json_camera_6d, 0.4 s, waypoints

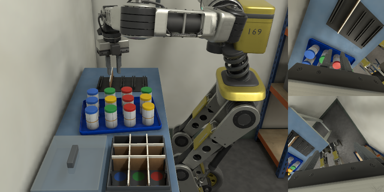R 42 -429 1323, -1 87 49, 47 -43 77, 110. L -114 -96 1027, 0 88 48, 93 -18 33, 26. Base. Camera 533, 1 -87 -48
{"right": {"position": [0.042, -0.429, 1.323], "rotation": [-0.885, -0.232, 0.404, 0.466, -0.429, 0.774], "gripper": 0.110}, "left": {"position": [-0.114, -0.096, 1.027], "rotation": [-0.372, -0.448, 0.813, 0.928, -0.176, 0.327], "gripper": 0.026}, "base": [0.000, 0.000, 0.000]}

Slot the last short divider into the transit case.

{"right": {"position": [0.042, -0.429, 1.323], "rotation": [-0.885, -0.231, 0.405, 0.466, -0.428, 0.774], "gripper": 0.110}, "left": {"position": [-0.139, -0.137, 1.118], "rotation": [-0.073, -0.484, 0.872, 0.997, -0.030, 0.066], "gripper": 0.026}, "base": [0.000, 0.000, 0.000]}
